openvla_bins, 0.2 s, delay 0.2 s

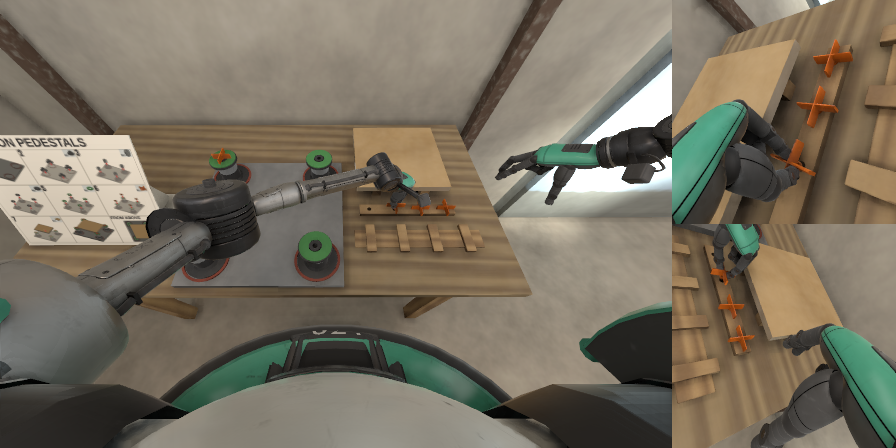R 465 -91 552, 0 53 85, -71 -60 37, 96, tips 15 -12 123, 24 106 124, 6 106 126, -10 40 66, -21 39 59. L 186 -65 684, 0 53 85, -70 61 -37, 1, tips 15 -34 124, 16 -56 126, 7 -45 63, -10 -42 56, -22 -42 51. Base. Head 0 55. Camera 577, 0 -52 -85

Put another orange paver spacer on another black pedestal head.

128 128 128 128 128 128 255 128 128 128 128 128 128 128 128 128 128 128 128 128 128 128 128 118 111 128 128 129 1 128 128 128 128 128 128 128 128 128 128 128 128 128 128 128 128 128 128 128 128
